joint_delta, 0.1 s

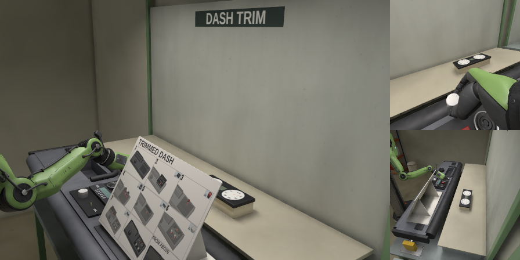R joints 16 24 90 -57 84, 634 -359 976, 62 27 -74, 41 -91 1, 17, tips 15 24 124, 15 69 125, 6 45 62, -10 43 55. Torso joints 802. Base. Camera -398 -1176 1505, 85 45 -27, 47 -88 1

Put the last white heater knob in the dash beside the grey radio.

R508496488503495485t501519495i503482495r500499501 B483500474
